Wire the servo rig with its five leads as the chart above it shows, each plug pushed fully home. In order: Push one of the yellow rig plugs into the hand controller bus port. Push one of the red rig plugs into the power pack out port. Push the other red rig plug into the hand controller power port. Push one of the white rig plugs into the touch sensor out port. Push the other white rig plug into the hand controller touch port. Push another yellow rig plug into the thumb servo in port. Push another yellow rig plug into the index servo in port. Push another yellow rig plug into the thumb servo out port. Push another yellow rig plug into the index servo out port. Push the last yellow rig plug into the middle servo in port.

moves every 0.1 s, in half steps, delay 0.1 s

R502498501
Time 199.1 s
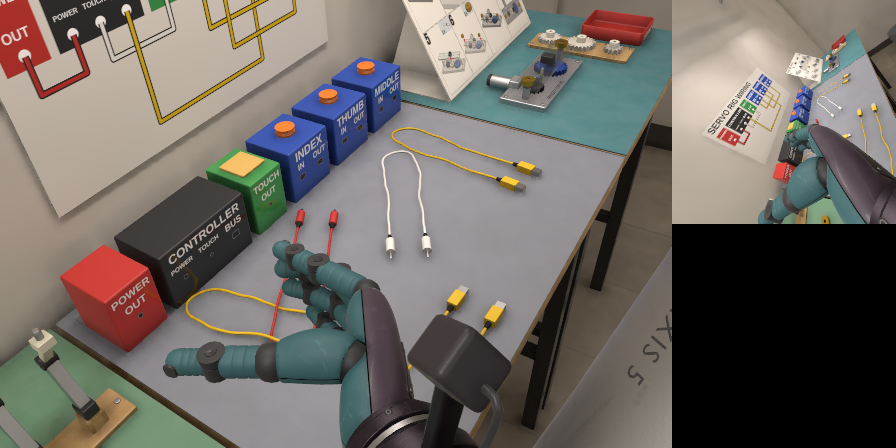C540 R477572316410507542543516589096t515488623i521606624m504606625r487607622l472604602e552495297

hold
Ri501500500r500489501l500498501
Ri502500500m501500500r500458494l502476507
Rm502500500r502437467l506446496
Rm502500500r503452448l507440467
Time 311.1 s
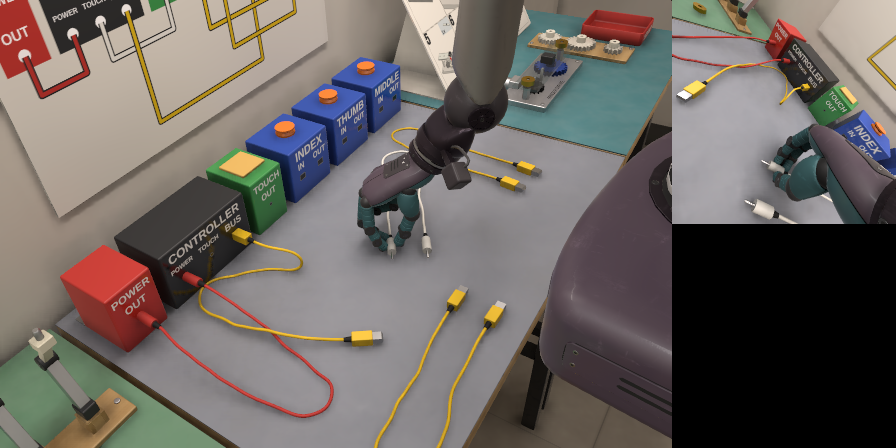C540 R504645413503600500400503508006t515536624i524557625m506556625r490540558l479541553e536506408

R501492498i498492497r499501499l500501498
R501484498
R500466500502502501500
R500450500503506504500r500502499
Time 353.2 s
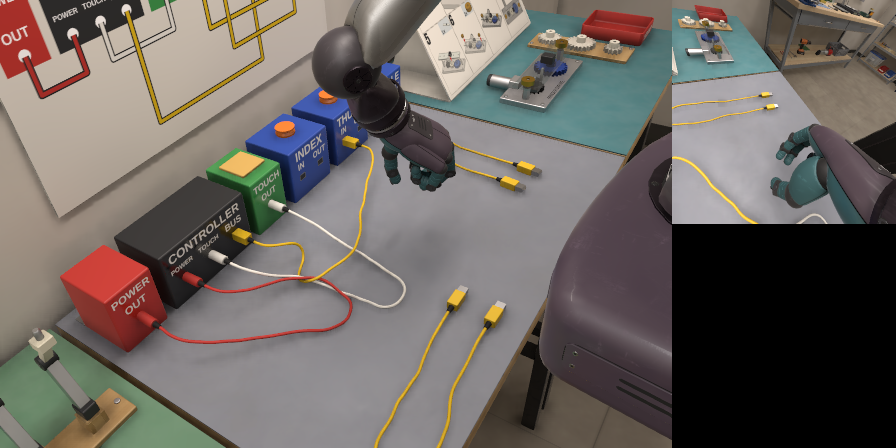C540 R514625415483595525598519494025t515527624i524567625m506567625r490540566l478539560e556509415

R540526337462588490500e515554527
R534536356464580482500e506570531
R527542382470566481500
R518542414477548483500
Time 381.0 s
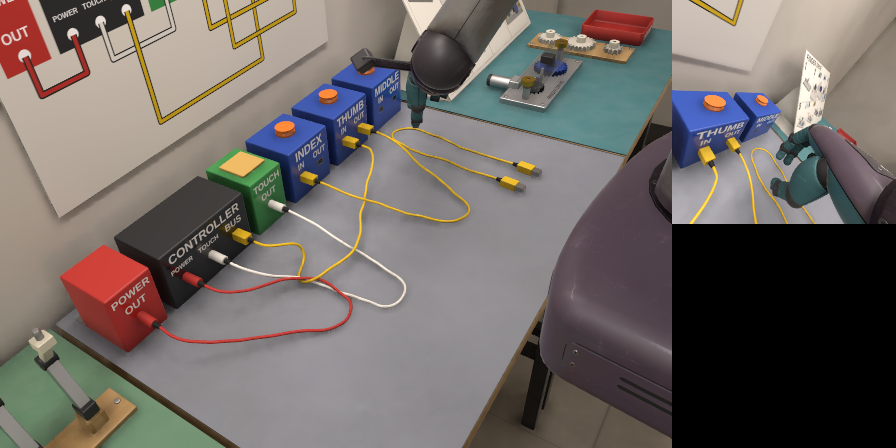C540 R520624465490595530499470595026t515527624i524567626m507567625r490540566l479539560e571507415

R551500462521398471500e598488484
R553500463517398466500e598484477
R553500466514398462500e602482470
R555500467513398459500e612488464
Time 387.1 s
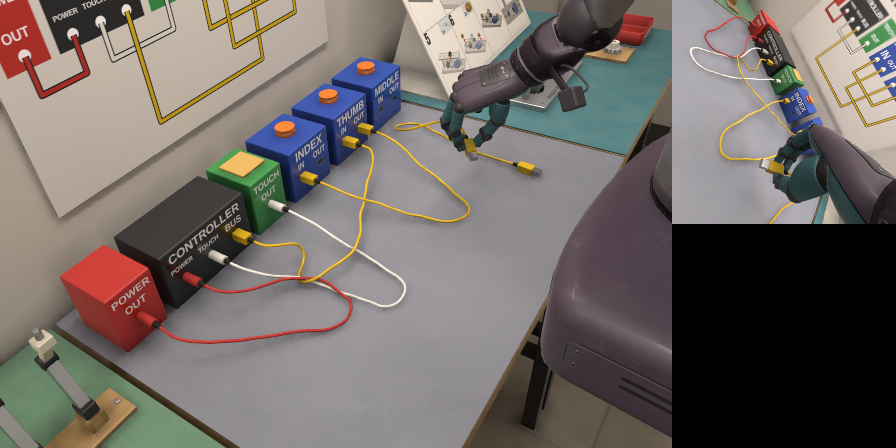C540 R534626447490595529402486511008t515534624i524558626m506557625r490543556l478542551e586497407

R447492493499578531500e481516514
R442496497495586534500
R440500501492594535500
R439500503489598535500
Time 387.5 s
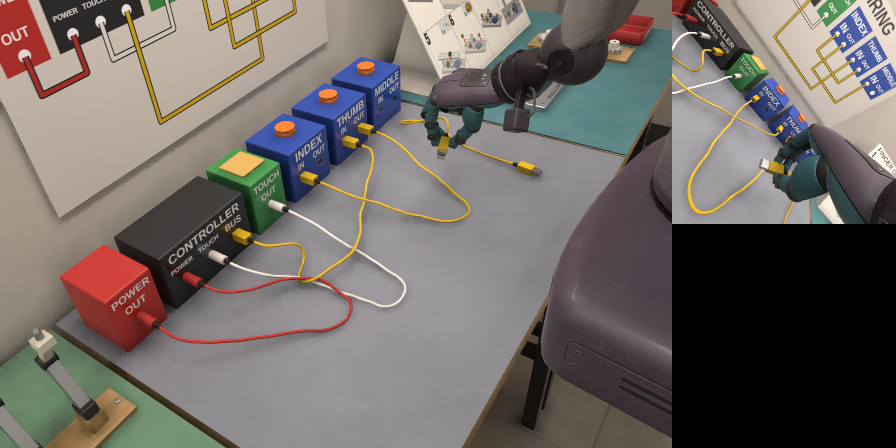C540 R525624446486594531419471551008t515534624i524558626m506557625r490543556l478542551e581500410

R437502502487600536500
R436502501483600534500t502518494i498489496m499491496
R434504500480600532500e407532519
R434506500477600529500e409528511
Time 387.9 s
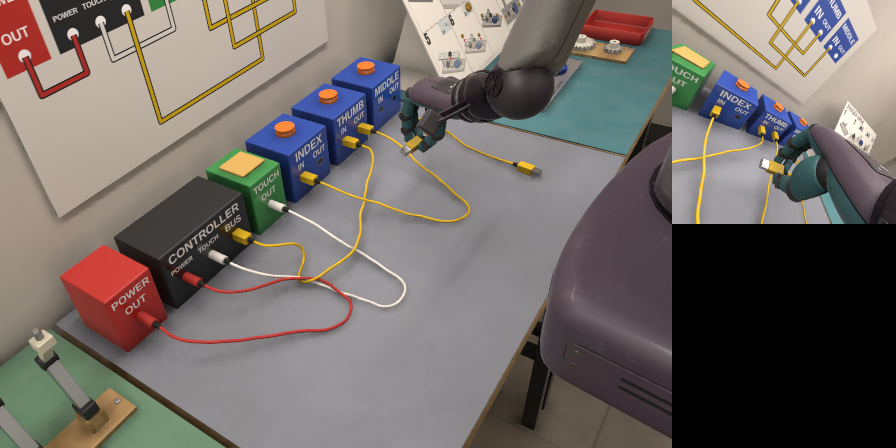C540 R515625447484594531461465585008t515534624i524558626m506557625r490543556l478542551e567504414

R433510501472600521500e410524505
R431516500466598515500
R428518501463598509500
R427522500460598505500e417540502
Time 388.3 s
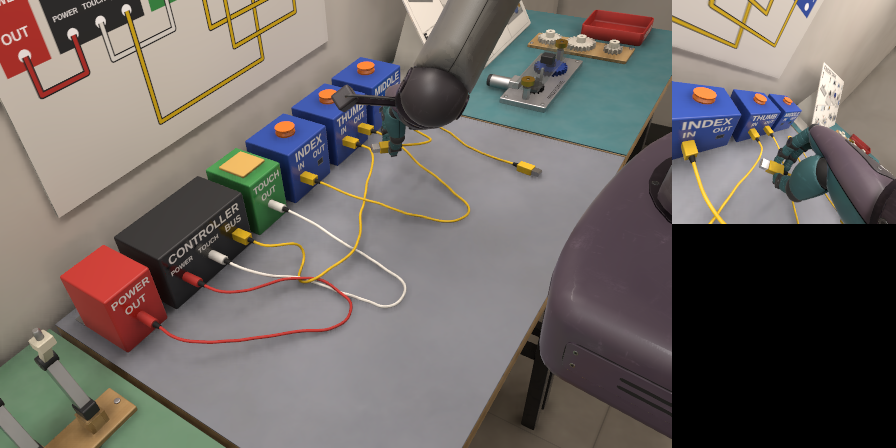C540 R505627448489597523513479597008t515534624i524558626m506557625r490543556l478542551e554508415

R427524500462594499500e423556507
R430530502465586497500
R439534503471572495500
R450538504478554495500
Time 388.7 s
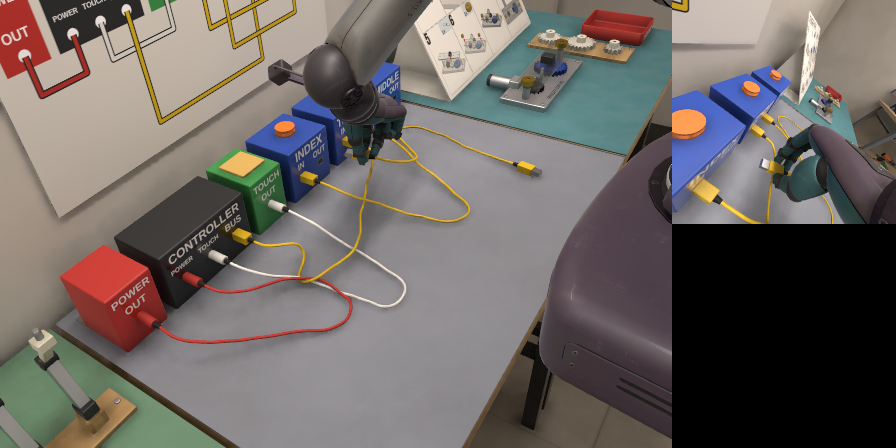C540 R494632448497600508556495583008t515534624i524558626m506557625r490543556l478542551e543517416

R465534506484536496500
R476528505
R487518502
R495510502
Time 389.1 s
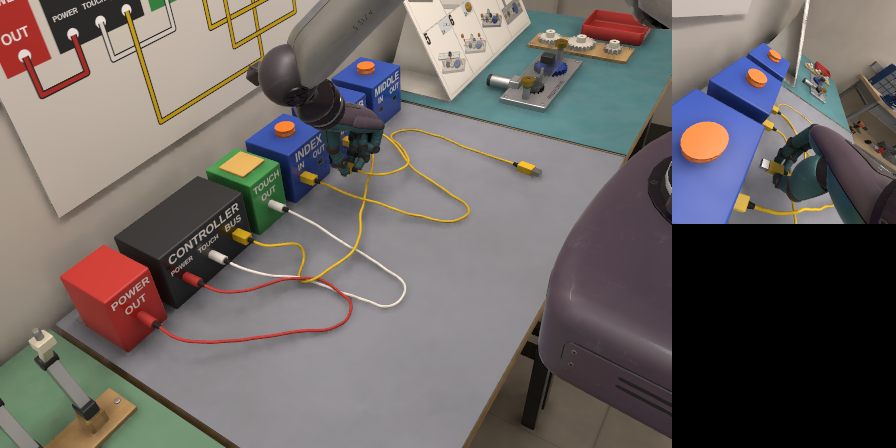C540 R490636449499600501568499574008t515534624i524558626m506557625r490543556l478542551e537525417

hold
hold
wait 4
R497498501503502499500
R494496503504502497500
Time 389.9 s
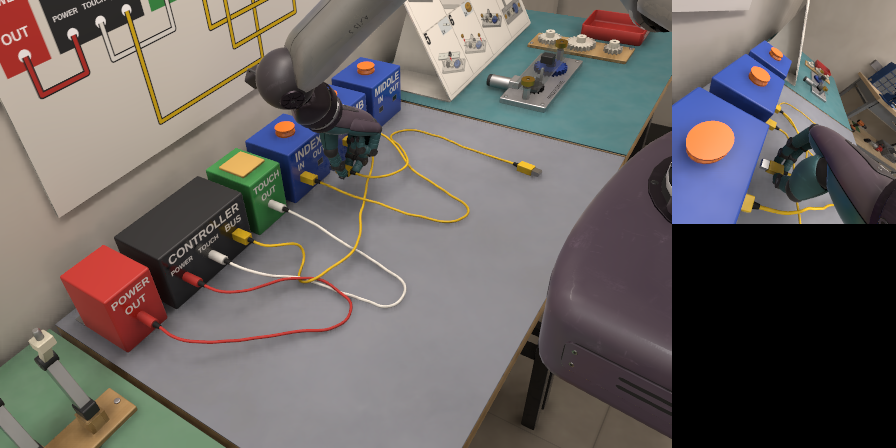C540 R489637449499600501568499573008t515534624i524558626m506557625r490543556l478542551e537526417

R491496504504504497500
R488496505505504496500
R488496505
R487498507505502496500
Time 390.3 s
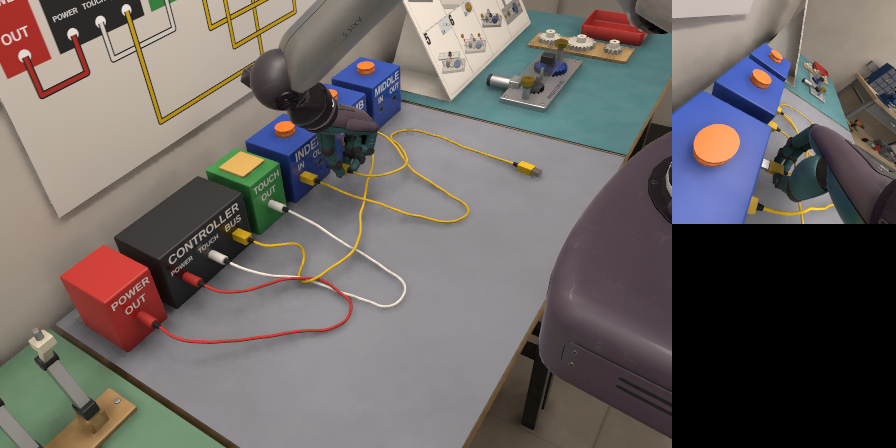C540 R488637450501600503569497572008t515534624i524558626m506557625r490543556l478542551e534527416

R488498505504502497500
R487498507
R489498508
R489498508
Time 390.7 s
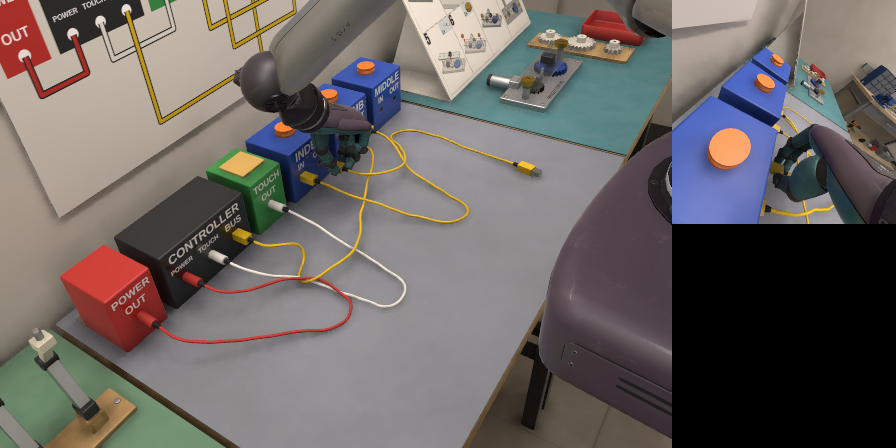C540 R486637451503600505570495571008t515534624i524558626m506557625r490543556l478542551e532528415

R489498508
R487498507
R488498505
R487498507t502516495i499490497m500492497
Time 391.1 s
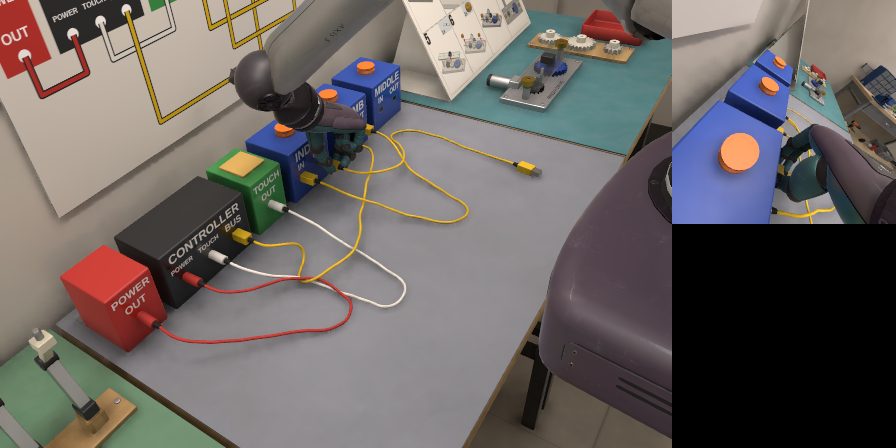C540 R484637452503600505570494571008t514534624i524558626m506557625r490543556l478542551e531529415

R485498506t503518494i498489496m500491496
R484498505
R484498505
R482498504
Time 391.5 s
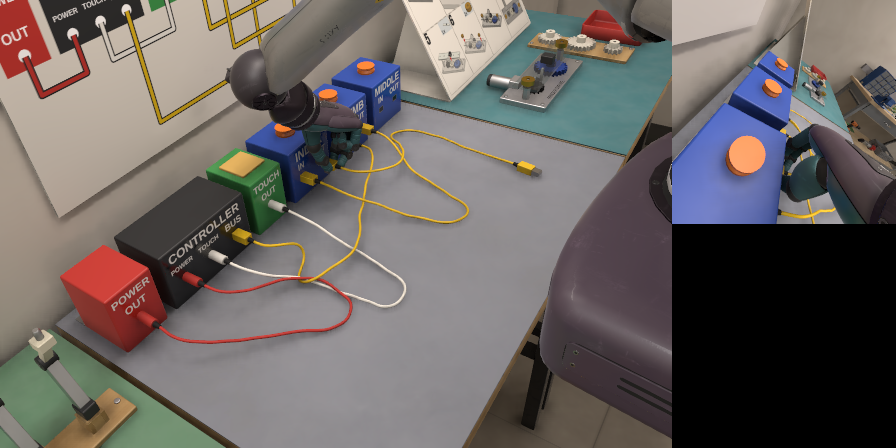C540 R483637453503600505570494571008t513534624i524557626m506557626r490543556l478542551e530531415

R481498505
R478496506
R476496505
R480498503
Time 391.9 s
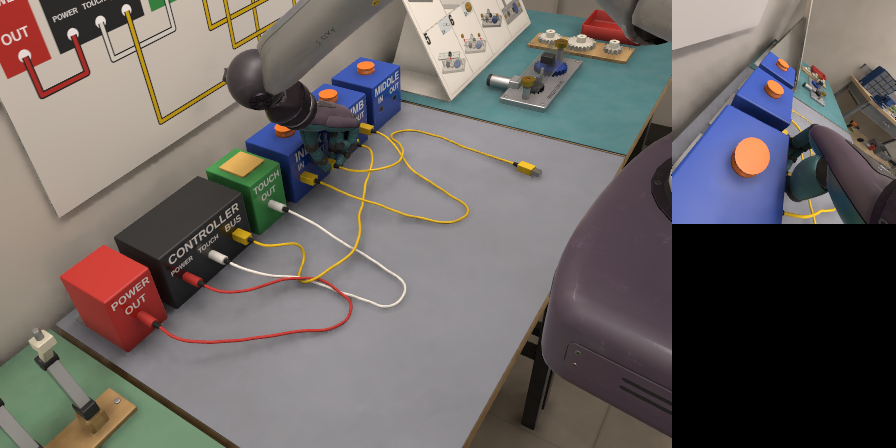C540 R482637454504600505570494571008t513535624i524558626m506558626r490543556l478542551e529532414

R479496504
R476498507
R500500500500500500500
R501498498501498503500
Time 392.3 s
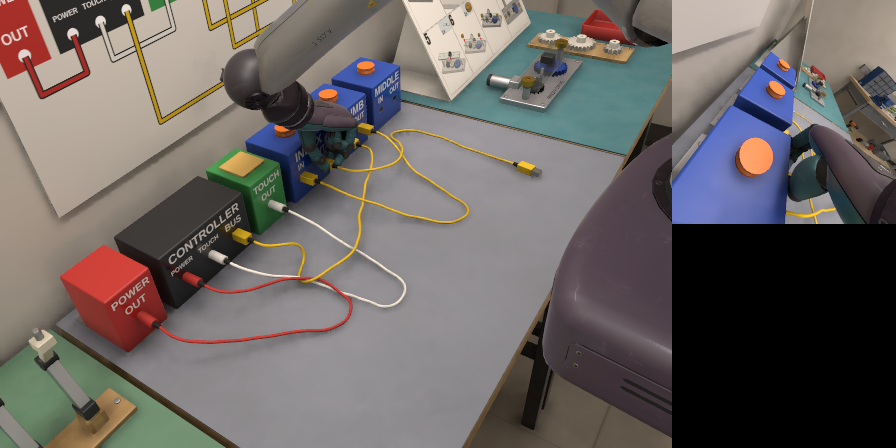C540 R481637453504600505571494571008t513536624i523558626m505558626r490543556l478542551e528532414

hold
R498498499
hold
hold
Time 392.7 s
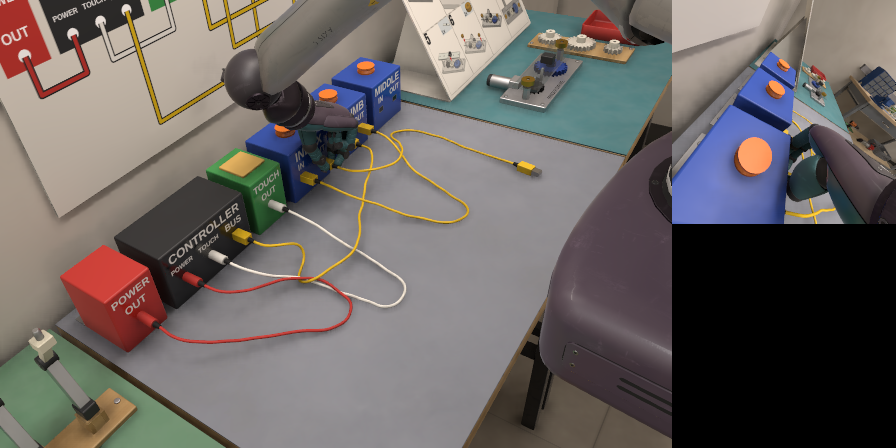C540 R482637453504600505570494571008t514535624i524558626m506558626r490543556l478542551e529531414

R498496499501498503500
R499496497
R502496497
R504498497
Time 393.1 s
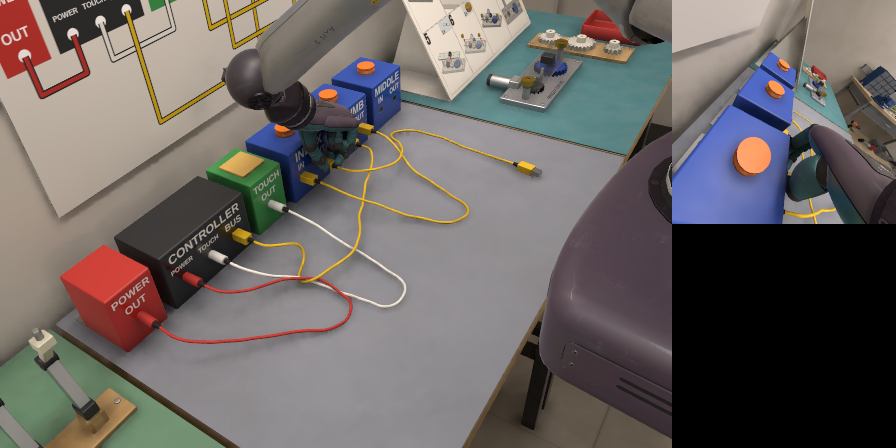C540 R482637453503600505570494571008t514535624i524558626m506558626r490543556l478542551e529531414

R504498497
hold
Rt502512496i499491497m500493497
hold
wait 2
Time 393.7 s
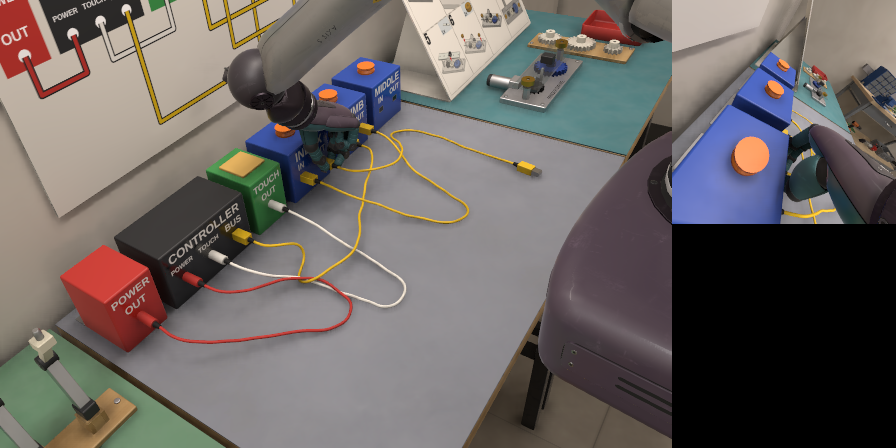C540 R482637453503600505570495571008t515534624i525558626m507557626r490543556l478542551e530530415

Rt501511496i498493497m499494497l500499501
Rt500504499i499499499m499500499r500499502l501498502
Rt500496500i499506500m500507500r500498507l501499505
Rt500493500i499508499m500509500r500498505l500498505
Rt500492500i500508499m500508500l500499503
Rt500495500i500504500m500504500r500500502l500500502
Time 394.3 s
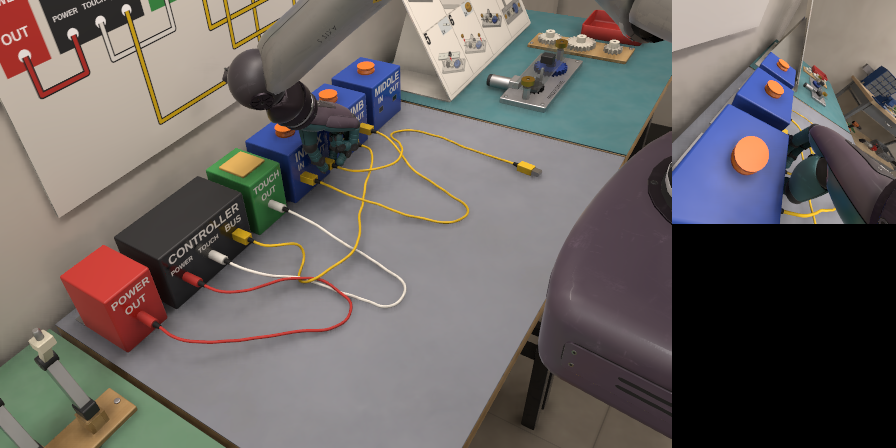C540 R482636453503600505570495571020t515529624i524565625m506565625r490540562l478540556e530530415

Rt500499500m500501500r500500502l500500502
Rr500500502
R503496499r500500502l500500502
R504492497r500500502l501500501
R507484495r500500502l501500501
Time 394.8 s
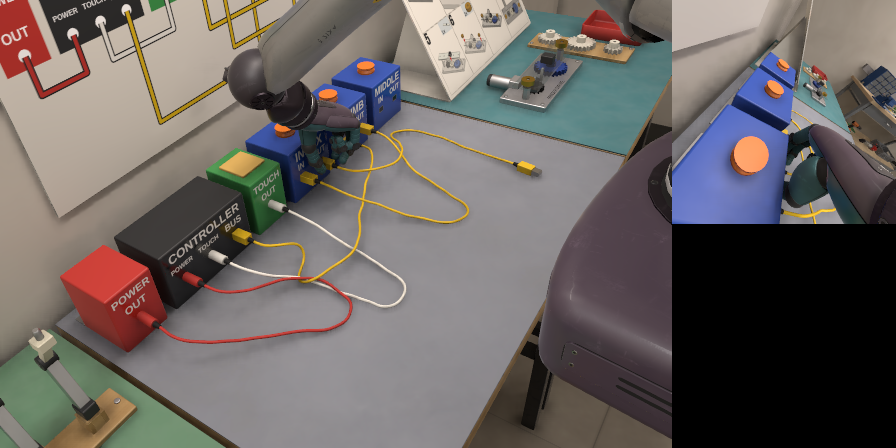C540 R482636453503600505570495571025t515527624i524567626m506567625r490540565l478540559e530530415

R514472492
R525460484502498501500
R540448477502494501500
R557446472505484503500
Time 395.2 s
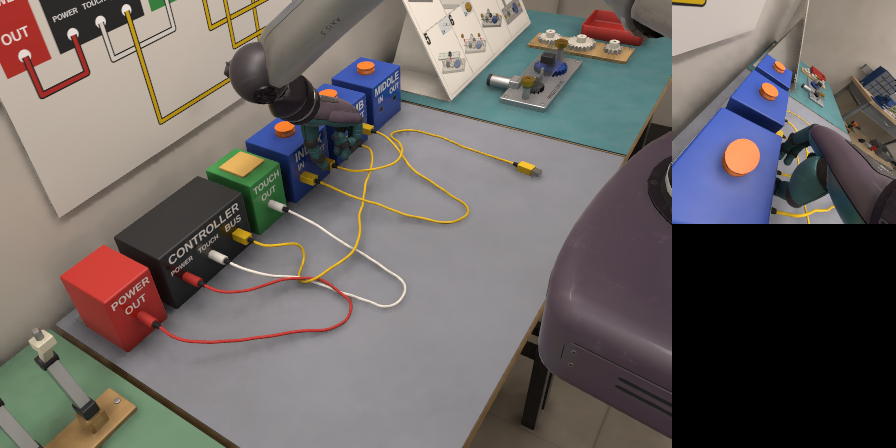C540 R484632452502600506570494572025t515527624i524567626m506567625r490540566l479539559e533524415

R572448474509470505500
R581462479516450504500
R585476488522432505500e577420490
R586488493528416504500e577432490
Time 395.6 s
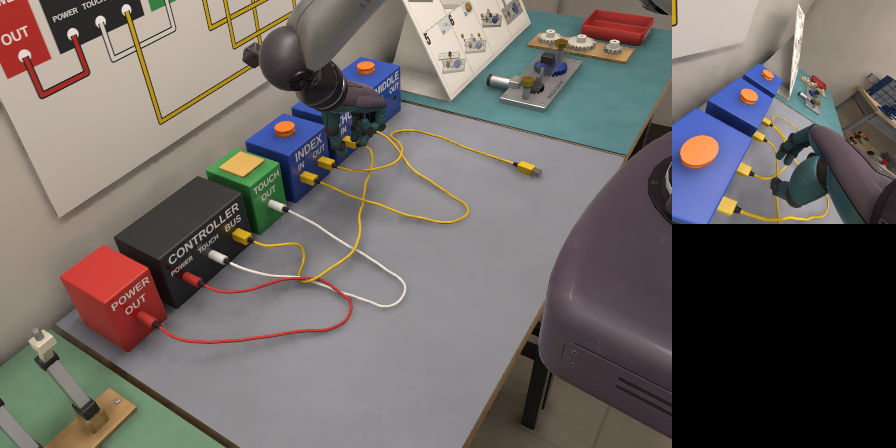C540 R494625449499599512556491582025t515527624i524567626m506567625r490540566l479539559e543511413

R586496498531410501500e577454497
R583502498533406498500e579472503
R583504498533402491500e586486509
R581502499531400485500
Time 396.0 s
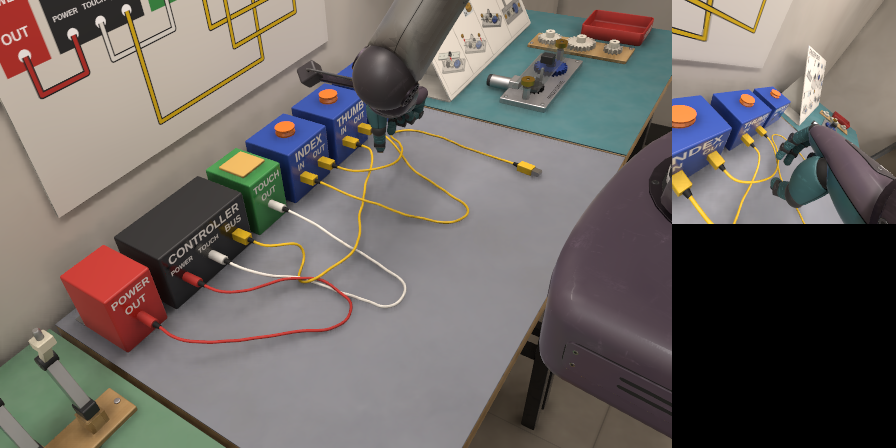C540 R507624450490596526514476596025t515527624i524567626m506567625r490540566l479539559e555505413

R582502500526400478500
R583500503523400471500
R584500506519398465500
R587500508518398460500
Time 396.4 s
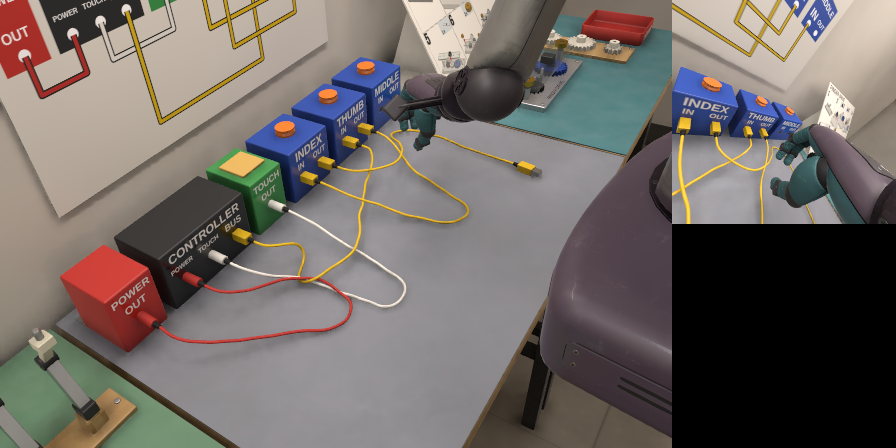C540 R519624451486594533461465585025t515527624i524567626m506567625r490540566l479539559e570502413

R589500508516398459500e613478474
R586502509513402459500e624486471
R583502512510412462500e605490472
R577504513506420464500e550486480
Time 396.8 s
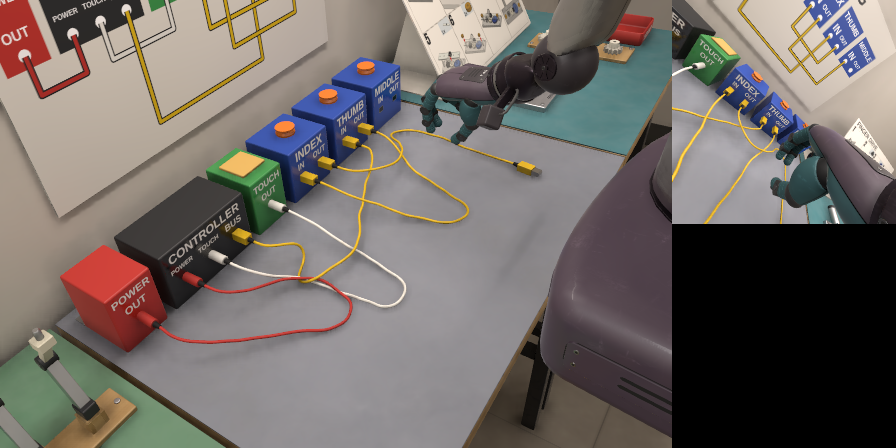C540 R531624451488594533418472549025t515527624i524567626m506567625r490540566l479539559e586499409

R574506516501424466500e477482492
R569508516493422467500e412484506
R567510515486418467500e385500518
R571514512477412467500
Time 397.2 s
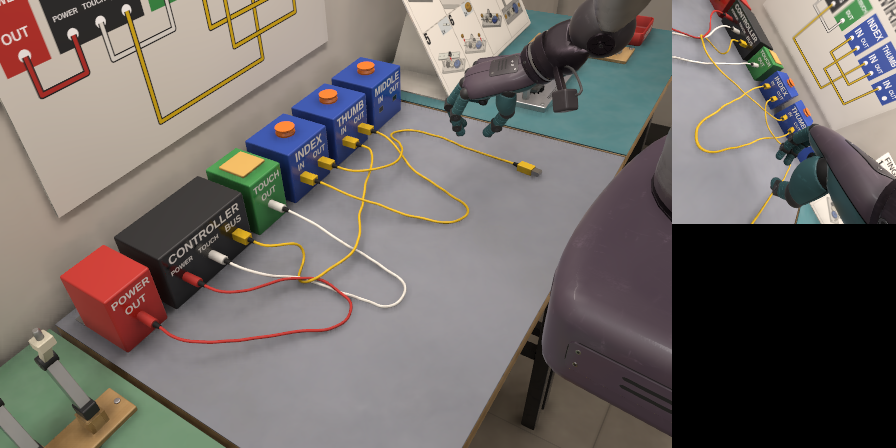C540 R542626454491595529401487511025t515527624i524567626m506567625r490540566l479539559e580497409

R576518512470408467500
R578522512466406470500
R574528511464412473500
R561532509470426481500
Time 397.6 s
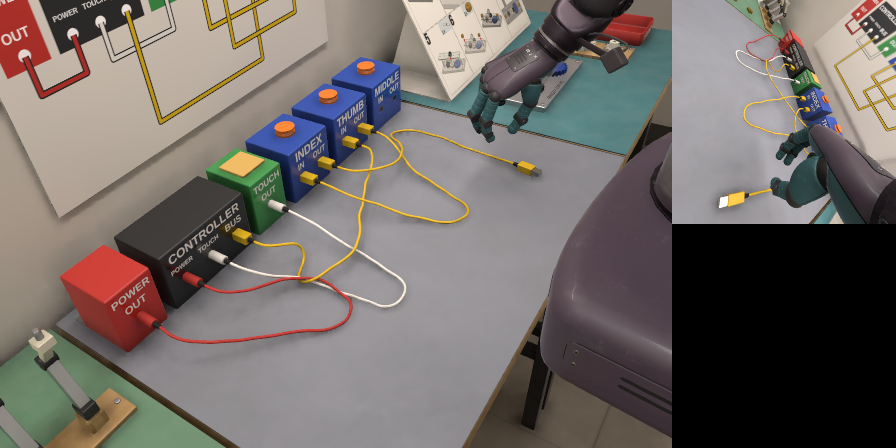C540 R553629455496599513406501465025t515527624i524567626m506567625r490540566l479539559e568506415

R546536507476444486500
R529532502483462493500
R516528500
R505518498
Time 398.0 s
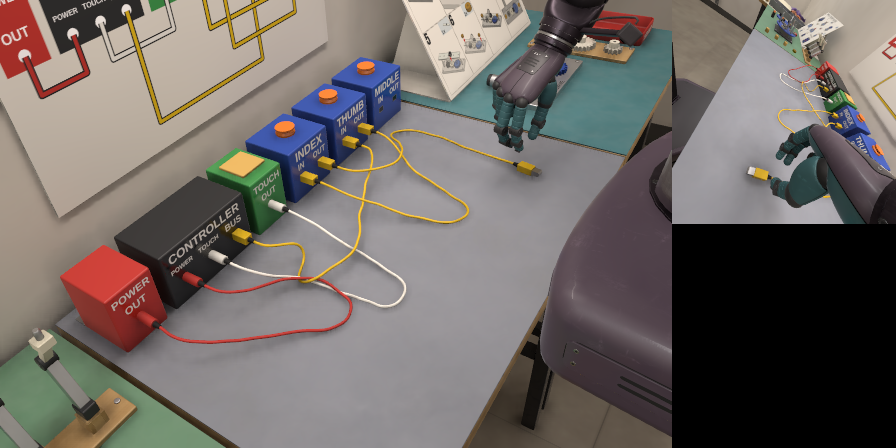C540 R561634456502600500421501439025t515527624i524567626m506567625r490540566l479539559e565517420

hold
hold
hold
hold
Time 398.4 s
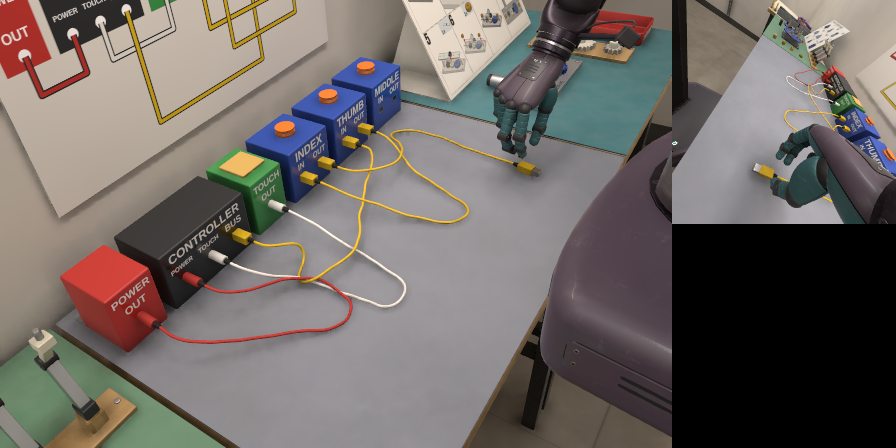C540 R561636456502600498422500437025t515527624i524567626m506567625r490540566l479539559e565519421

hold
hold
R499498497
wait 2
R497506496500498500500
R497516496500496500500
R497532496e504526509
R497544496500496500500e505536512
R499544497e508536511
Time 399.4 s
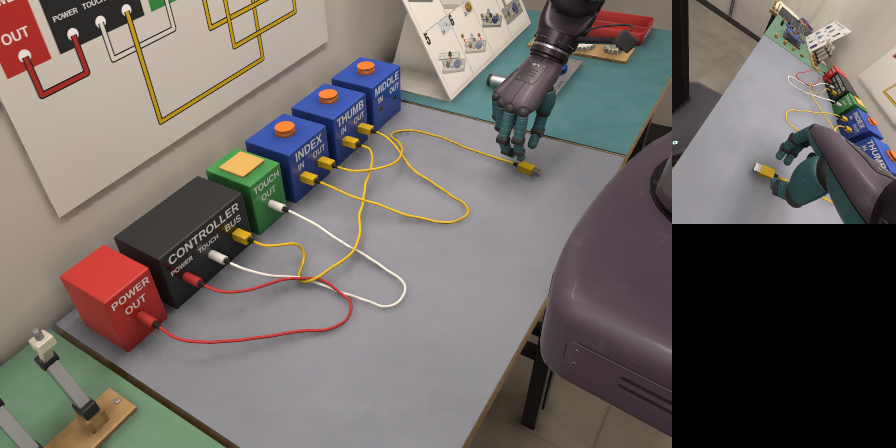C540 R560639456502600498423500436025t515527624i524567626m506567625r490540566l479539559e565522422

R499538497
R499526497
hold
R501508498
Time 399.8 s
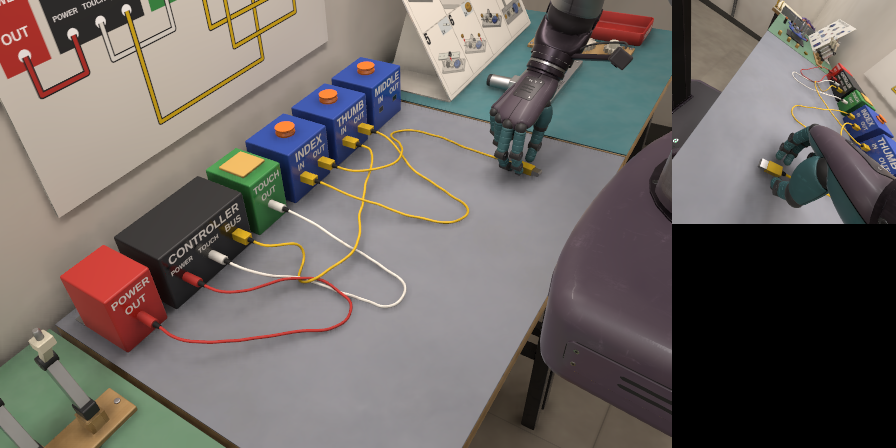C540 R560645456502600498424500435025t515527624i524567626m506567625r490540566l479539559e565526423

R501502498
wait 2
Rt500505500i500494500m500495500
hold
Ri500493500m500495500
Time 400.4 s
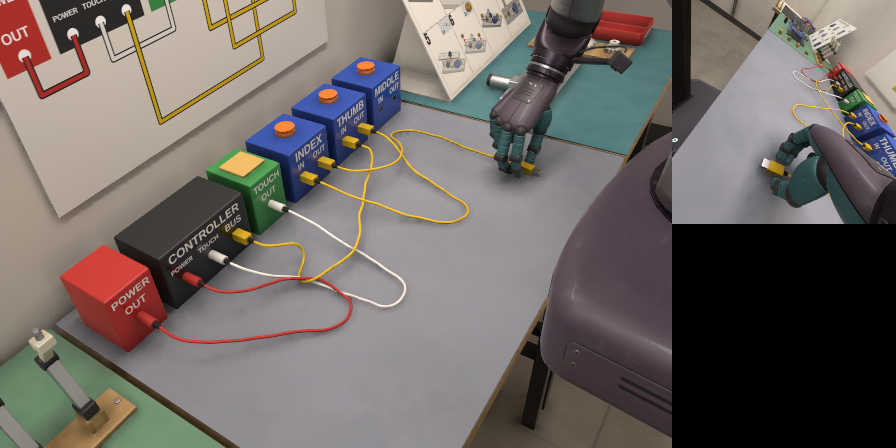C540 R560645456502600498424500435020t515529624i524565626m506564625r490540566l479539559e565526423

Rt500504500i500493499m500495500
Rt500504500i500493499m500495500
Rt500504500i499493500m500495500
Rt500499500i499499500m500497500
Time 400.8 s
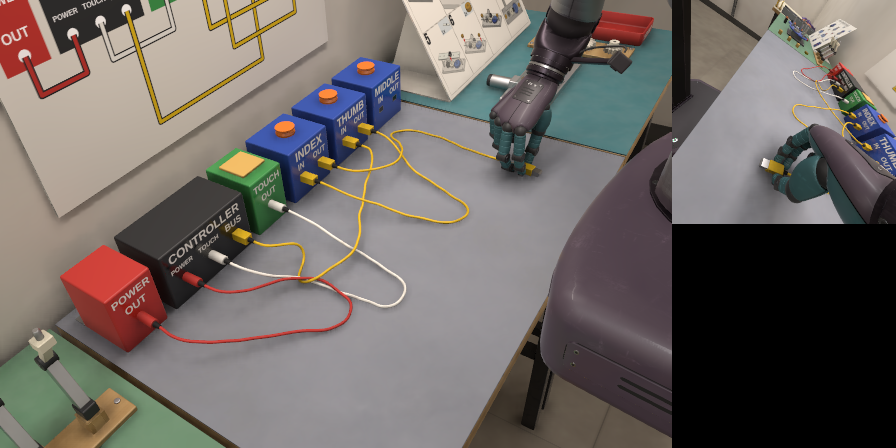C540 R560645456502600498424500435011t515533625i525559626m506559625r490540566l479539559e565526423

Rt501507498i499497499m500498499r500500499
Rt501515495i498494497m500496497r500500497l500500498
Rt502519493i498492496m499494496
Rt502517494i498491496r500500497l501500497
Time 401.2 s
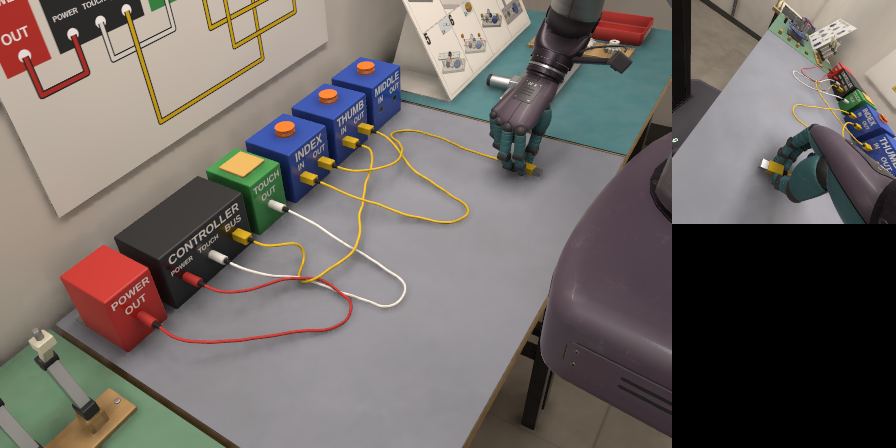C540 R560645456502600498424500435009t515534624i524558626m507558625r490540564l479540558e565526423

Rt502517495i498490497m499492497r500500497
Rr500500497l501501498
Rr500500497l500500498
hold
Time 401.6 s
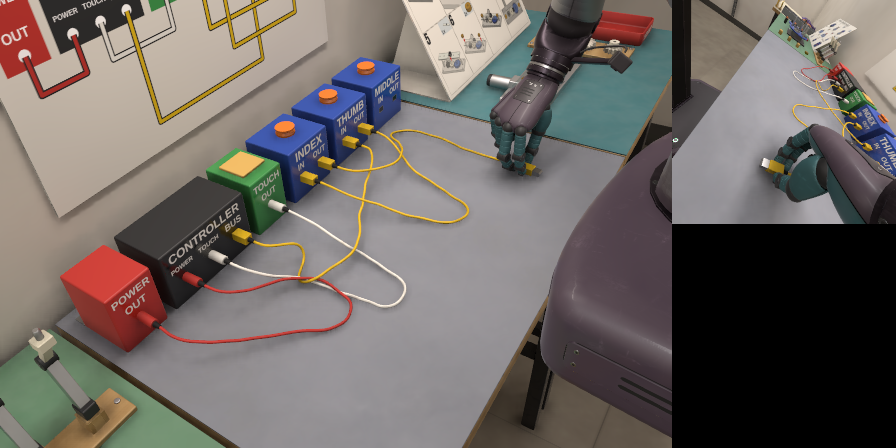C540 R560645456502600498424500435008t515535624i524558626m506557625r490540561l479540555e565526423

Rt502518494i498489496m500492496r500501497l500500498
hold
R501496498r500501498l500501498
R501488498
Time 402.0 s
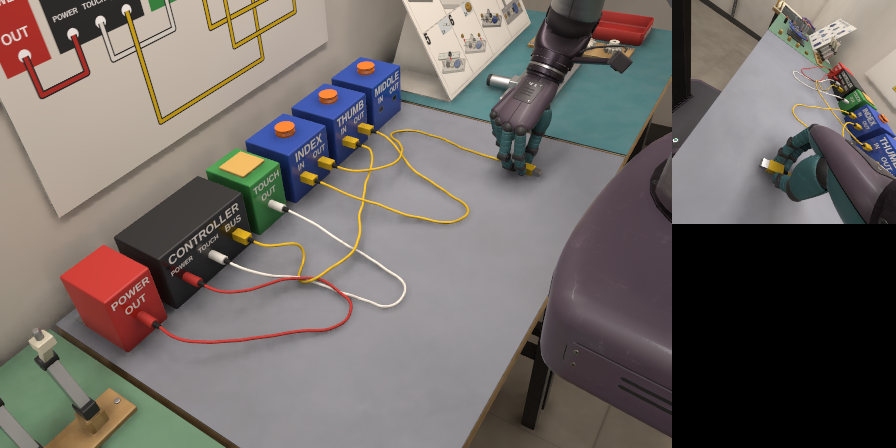C540 R560645456502600498424500435008t515535624i524558626m506557625r490541558l479540553e565526423

R499472497r499501499
R498454499503502499500l500501499
R493438501506512501500
R486432504512526502500r500501499
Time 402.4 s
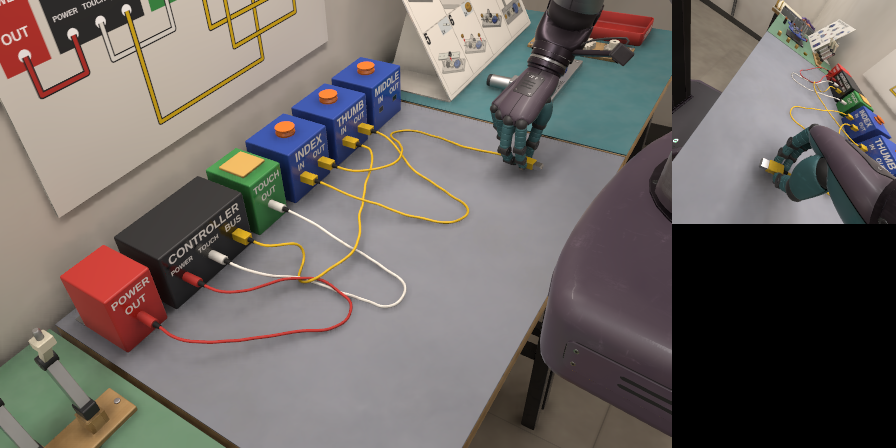C540 R560640456502600499423501436008t515535624i524558626m506557625r490542557l478542551e565521421

R478434511519544506500
R468444516528564511500e531408460
R462452520534580517500
R457460524537592523500
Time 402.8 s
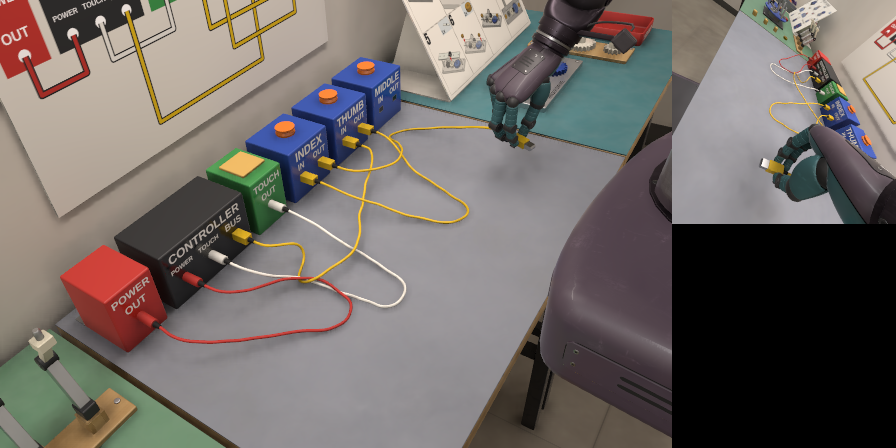C540 R555631459499599512408503461008t515535624i524558626m506557625r490543556l478542551e568508416

R456464526536598529500
R455470528532600534500e595458466
R457478528523600536500e603482475
R458484527515596536500e587502487
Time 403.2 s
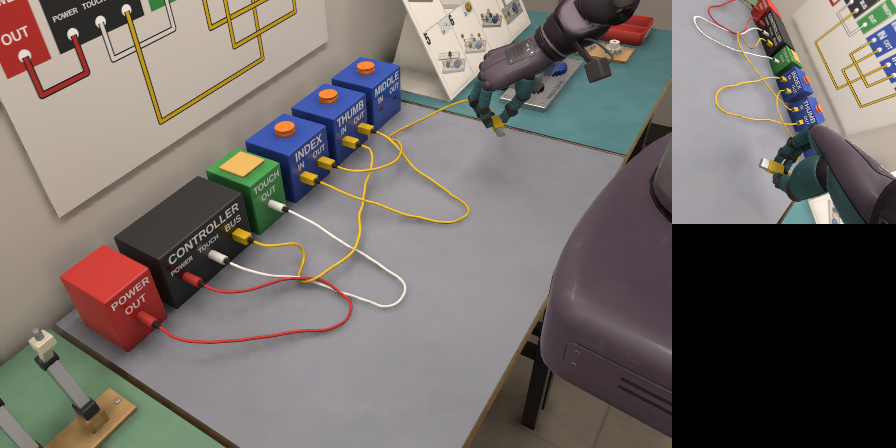C540 R548626465494595532401490511008t515535624i524558626m506557625r490543556l478542551e580500410

R458490527506594538500e548514499
R455494528499594538500
R453498531495598541500
R451500535495600543500
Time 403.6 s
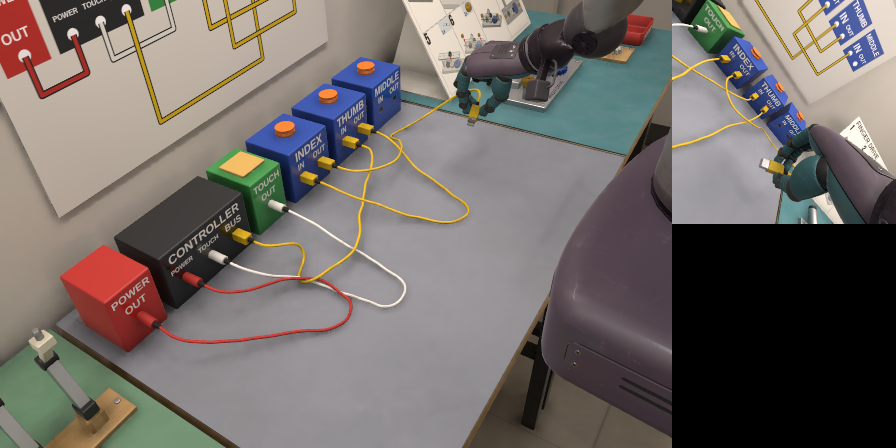C540 R540624470491593536423471556008t515535624i524558626m506557625r490543556l478542551e584502411

R452502537493604542500
R452506537489604540500
R454508538485604535500e400518515
R454510538479600529500e398514507
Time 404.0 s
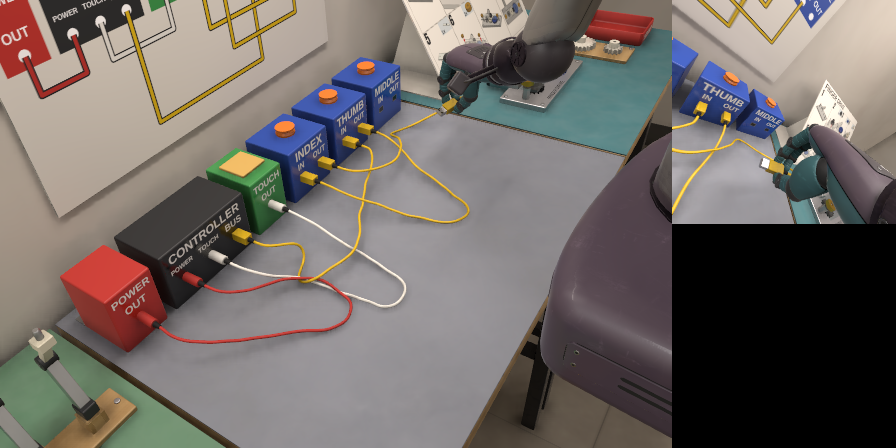C540 R533625476490593536470463588008t515535624i524558626m506557625r490543556l478542551e571504414

R455514535473596524500e391510499
R455516532470588517500e384508490
R456514530470582513500e404516495
R453514531470578509500e441536508
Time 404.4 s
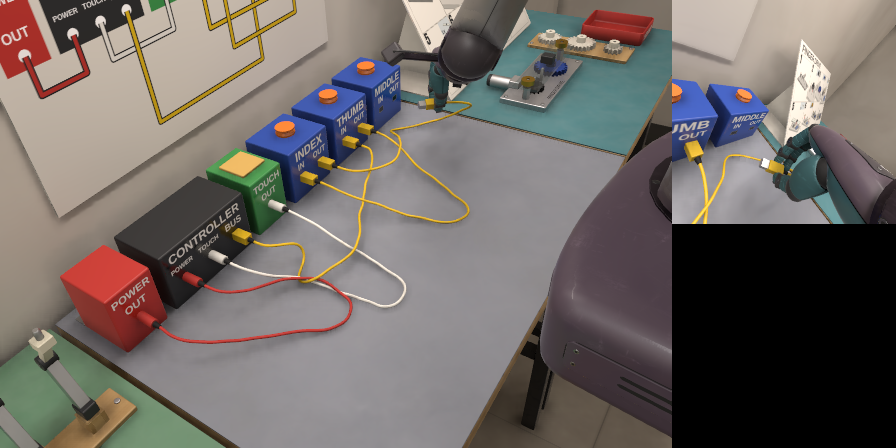C540 R527628481495597525519476595008t515535624i524558626m506557625r490543556l478542551e556506414

R452520533468578505500e459558521
R452530533467578502500e465584531
R453538527469570501500
R460540519475556500500
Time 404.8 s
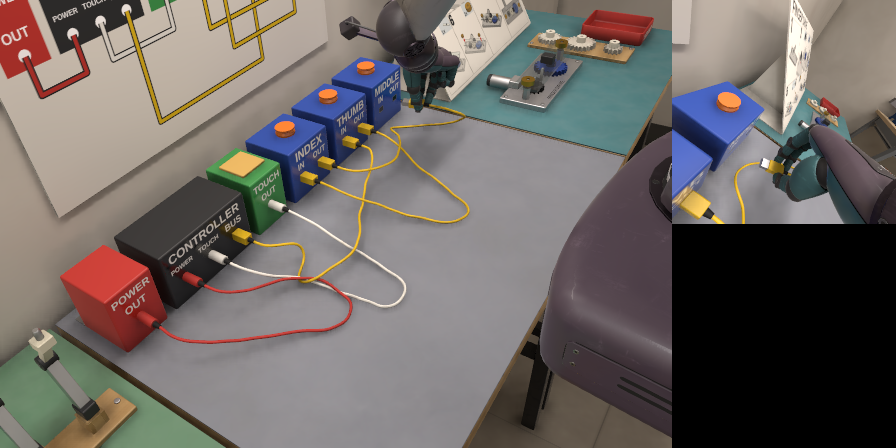C540 R520631487500599511556491582008t515535624i524558626m506557625r490543556l478542551e550516417

R469538510482536499500
R480530507
hold
hold
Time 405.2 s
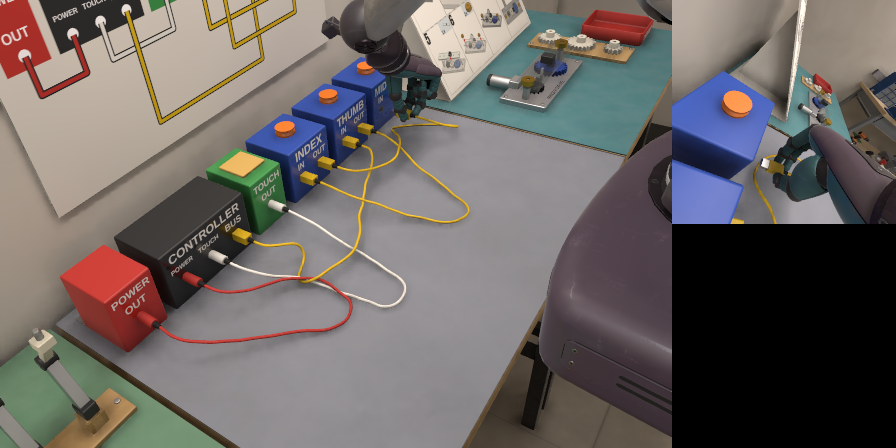C540 R516637488501600503568497573008t515535624i524558626m506557625r490543556l478542551e546526420

R500502500
hold
hold
hold
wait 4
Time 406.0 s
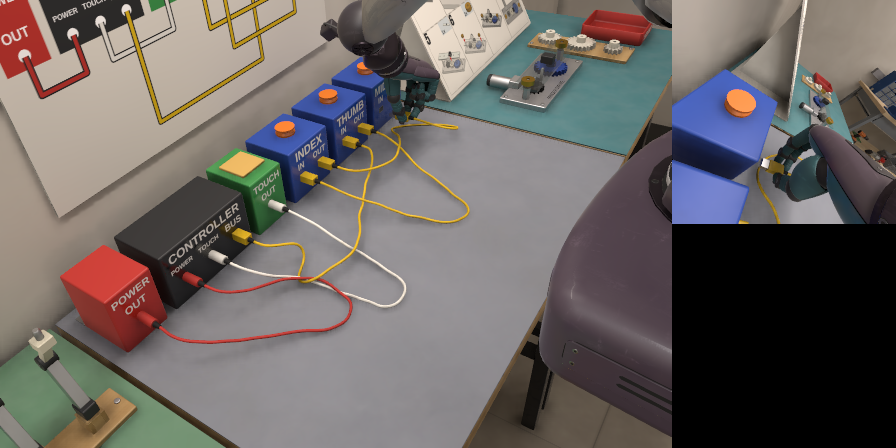C540 R516637489501600503568497573008t515535624i524558626m506557625r490543556l478542551e546526420

R503498499
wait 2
R500498500
R497498501
R494496503502502501500
R491496504501502503500
R490496506
